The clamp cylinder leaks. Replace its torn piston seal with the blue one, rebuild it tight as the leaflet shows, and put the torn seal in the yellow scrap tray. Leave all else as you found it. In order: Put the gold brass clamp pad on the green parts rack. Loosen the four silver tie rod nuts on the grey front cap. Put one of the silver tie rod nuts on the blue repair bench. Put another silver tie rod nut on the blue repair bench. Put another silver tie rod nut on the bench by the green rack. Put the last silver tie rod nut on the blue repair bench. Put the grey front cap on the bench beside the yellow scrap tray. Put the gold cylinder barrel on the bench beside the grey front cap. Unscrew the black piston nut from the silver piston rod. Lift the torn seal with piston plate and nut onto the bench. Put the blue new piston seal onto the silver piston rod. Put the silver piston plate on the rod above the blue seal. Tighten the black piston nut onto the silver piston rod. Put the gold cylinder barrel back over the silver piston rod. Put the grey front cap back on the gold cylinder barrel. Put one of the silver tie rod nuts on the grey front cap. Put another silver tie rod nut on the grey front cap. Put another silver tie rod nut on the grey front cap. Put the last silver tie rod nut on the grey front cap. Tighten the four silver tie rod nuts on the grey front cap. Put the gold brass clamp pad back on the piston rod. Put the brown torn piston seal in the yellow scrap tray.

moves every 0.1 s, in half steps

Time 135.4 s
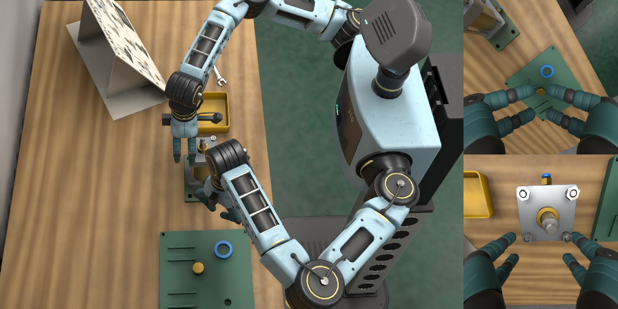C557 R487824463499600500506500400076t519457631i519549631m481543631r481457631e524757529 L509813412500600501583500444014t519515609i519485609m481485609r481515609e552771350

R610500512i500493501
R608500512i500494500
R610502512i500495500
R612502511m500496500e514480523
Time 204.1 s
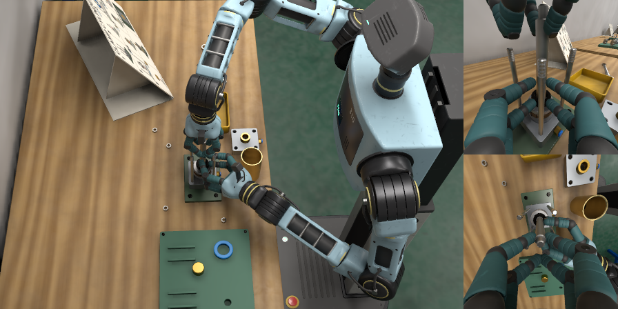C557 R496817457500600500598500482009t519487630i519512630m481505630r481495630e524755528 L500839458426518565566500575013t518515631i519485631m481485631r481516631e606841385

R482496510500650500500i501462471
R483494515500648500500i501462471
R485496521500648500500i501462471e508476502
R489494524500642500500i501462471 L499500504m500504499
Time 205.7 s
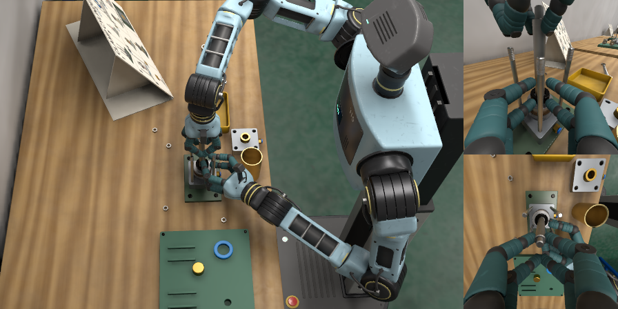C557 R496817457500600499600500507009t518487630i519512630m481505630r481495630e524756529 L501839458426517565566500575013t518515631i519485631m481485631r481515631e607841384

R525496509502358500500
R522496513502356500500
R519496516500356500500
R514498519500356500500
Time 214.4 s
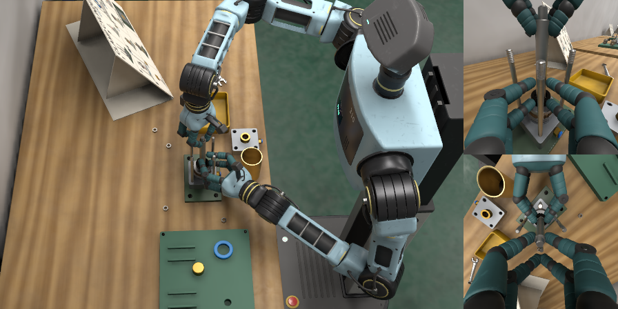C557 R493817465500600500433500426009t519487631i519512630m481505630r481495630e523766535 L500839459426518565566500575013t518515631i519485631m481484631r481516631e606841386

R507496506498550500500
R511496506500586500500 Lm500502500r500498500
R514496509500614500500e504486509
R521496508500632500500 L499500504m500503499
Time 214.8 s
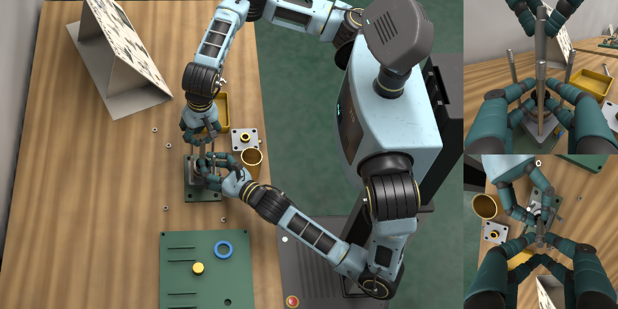C557 R494817466500600501408500460009t519487631i519512630m481505630r481495630e523766536 L500839459426518565566500575013t518515631i519485631m481483632r481515631e606841385

R523496507498640500500
R524496501498642500500 Lm500504499
R523496499498642500500 Lm500504499
R522496492500642500500 Lr500499499
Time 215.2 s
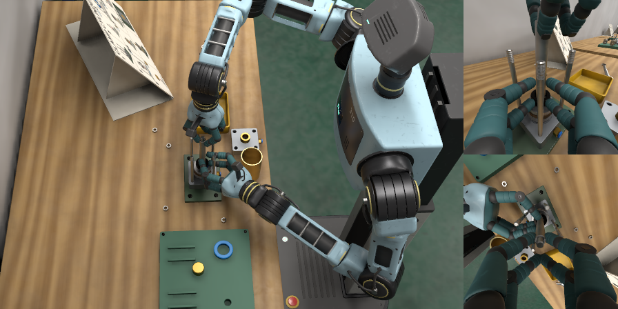C557 R498817466500600500413500549009t519487630i519512630m481505630r481495630e524764538 L500839459426518565566500575013t518515631i519485631m481484632r481515631e606841385

R520496490500642502500
R517496485500642502500e500480488 Lm500504498
R516496483500640502500 Lm500505498r500498500
R510496482500640500500
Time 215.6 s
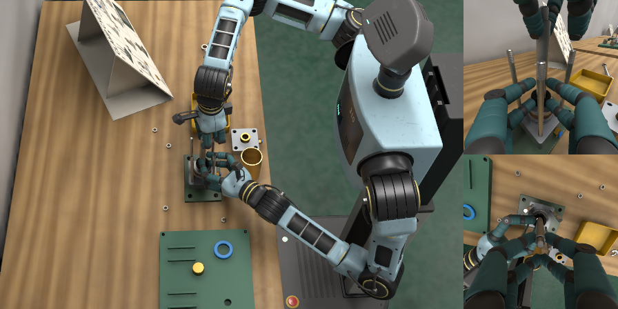C557 R501817464500600500468500595009t519487630i519512630m481505630r481495630e524761537 L500839459426518565566500575013t518515631i519485631m481484631r481516631e606841385

R506496479500642500500
R500496480500642500500
R498496481500642500500
R493496482500642502500e501480476
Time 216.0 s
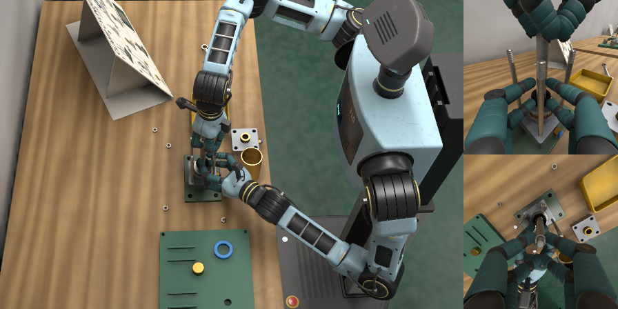C557 R501817460501600500548500588009t519487630i519512630m481505630r481495630e524759533 L500839459426518565566500575013t518515631i519485631m481485631r481516631e606841385

R489496483500642502500e501480476 Lm500505499r500497500
R484496487500642500500e501480476
R482496490500642500500
R480496496500642500500
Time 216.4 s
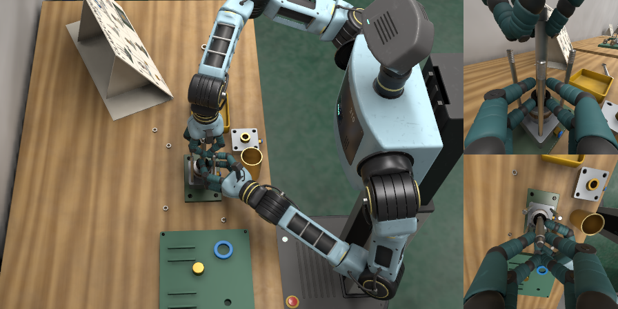C557 R497817457500600500599500513009t519487631i519512630m481505630r481495630e524756529 L500839458426518565566500575013t518515631i519485631m481484631r481516631e606841385

R482496500500642500500 Lr500496500
R480496506500642500500
R482496510500642500500
R484496517500640500500 Lr500496499
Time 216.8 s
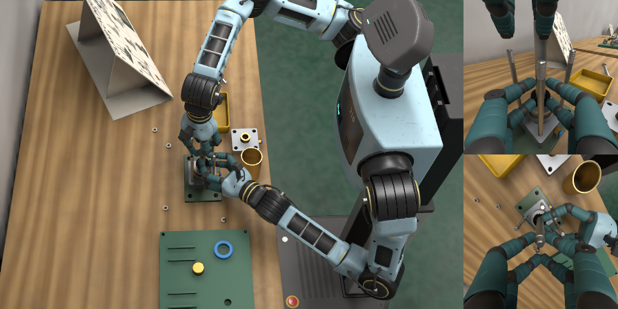C557 R494817458500600500576500436009t519487631i519512630m481505630r481495630e524754528 L500839459426518565566500575013t518515631i519485631m481485631r481516632e606841385

R486496520500634500500 L499498504
R491496516500596500500 L504498499
L511498496
L511500494
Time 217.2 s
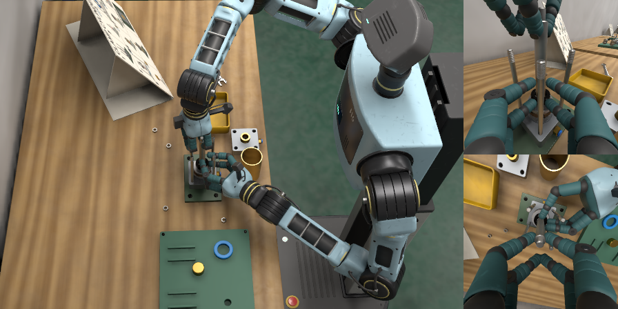C557 R492817460500600500534500406009t519487631i519512630m481505630r481495630e525752529 L500839458426518565566500575013t518515631i519485631m481487631r481514631e607841385

Rt499521490i500468479m500471479r500529479 Lr500497498
Rt499515494i500475486m500478487r500522487 Lm500499500r500500499
Rt500511496i501481490m500484491r500516491 Lm500497500r500502500
Lm500497501r500503501
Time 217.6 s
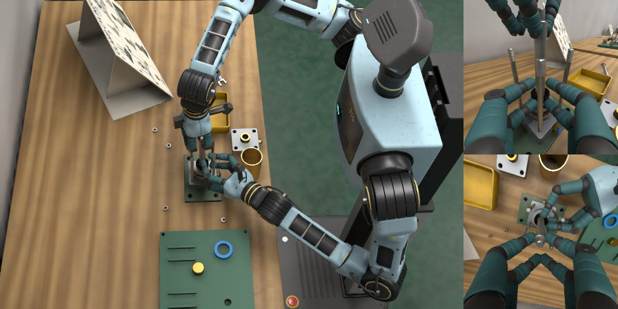C557 R492817460500600500534500406010t518486631i519512630m481505630r481495630e525752529 L501839458426517565566500575013t518515631i519485631m481487630r481513630e607841384

Rt500509497i500485493m500487493r500513493 L504500499t500506500i500494500m500492501r500508501
Rt500503499i500495498m500496498r500505498 L514498491t500518500i500482500m500481500r500519500
Rt500499500i500501500m500501500r500499500 L527498479t500528500i500471500m500471500r500529500
Rt500497500i500503500m500503500r500497500 L535500470500502500500t500523500m500475500r500524500
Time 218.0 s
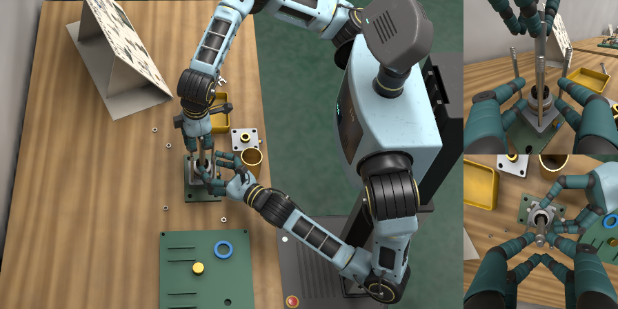C557 R492817460500600500534500406014t518485631i519514630m481507630r481493631e525752529 L503839456426517565566500575055t518537632i519465632m481466632r481534631e609840382

R504494501t500495500i500504500m500504500r500495500 L535500468500506500500
R502482500t500485499i500516500m500519500r500481500 L525504468498516498500r500507500
R501464504t500489500i500517500m500519501r500481501 L512504472497526495500i500497500
R505442517500504500500i500509500e514472513 L499506477493534494500
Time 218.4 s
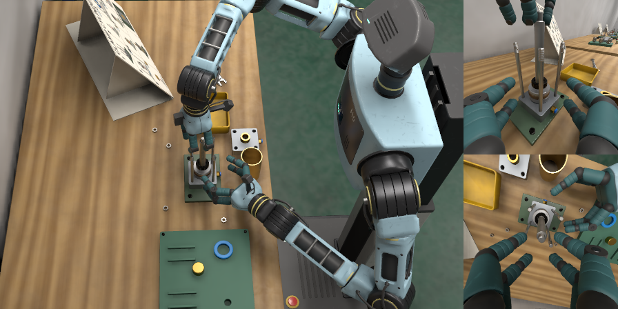C557 R492813461500600500534500406041t518472631i519529631m481523631r481477631e526751529 L507840451433519572573500568073t518545631i519456631m481455631r481545631e608834369

R509426537500506500500i500502500r500493500e521464529 L488508481491538494500
R516426571500510500500i500498500m500503500 L481510482489538494500
R523436605500514498500m500502500 L477510483489538494500
R528456630500518498500 L477508485489538494500
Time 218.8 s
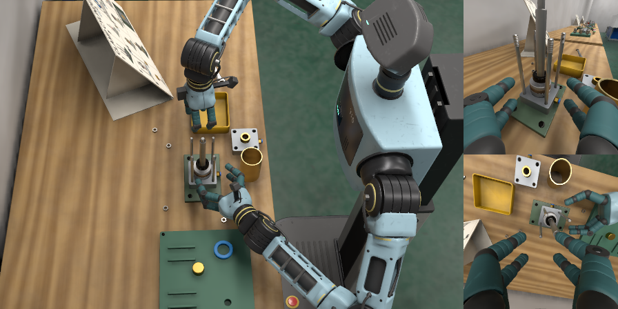C557 R494802472499600500528500404040t518472631i519528631m481527631r481472631e530746538 L504842448451526583586500550073t518545631i519455631m481455631r481545631e589821352

R532472641500520498500 L478504489491540494500
R532490643500520498500 L479504492491540496500
R532502641500520498500 L479504492491540496500
R530514633502520498500 L477506491490538498500
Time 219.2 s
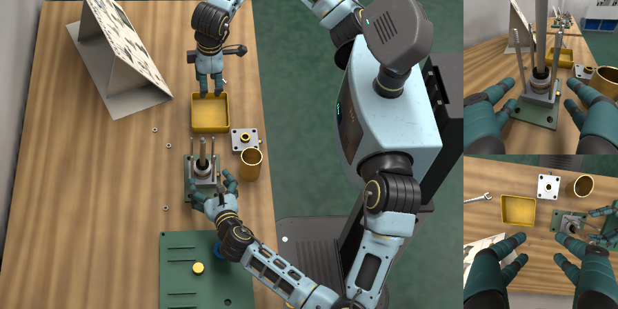C557 R499800496499600499517499401040t518472631i519528631m481528631r481472631e540747558 L501843446473532591596500529073t518545631i519455631m481455631r481545631e581821353

R526522620502518498500 L477504493490538498500
R523526599502514498500e554528564 L481504504490536498500
R519526577502512498500 L482504519492532498500
R513520554 L487504532494520499500
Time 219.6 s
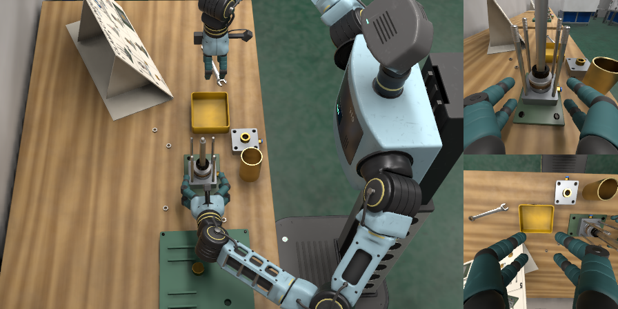C557 R502804513499600499508499400040t518472631i519528631m481528631r481472631e550752571 L498844447492536593600500509073t518545631i519455631m481455631r481545631e571822359

R511514535502506498500 L492502541496510499500
R506506520 L497500546
L501498547
L501498547
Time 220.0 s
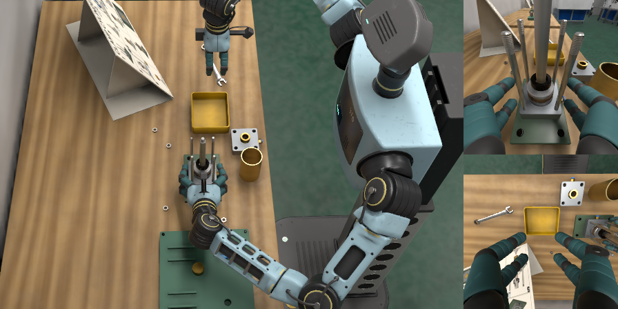C557 R503805516500600500506500400040t518472631i519528631m481528631r481472631e553754574 L497844455495537593600500506073t518545631i519455631m481455631r481545631e565823364

R502500498500500500500 L501498545
L500498539
L500498531
L500498518
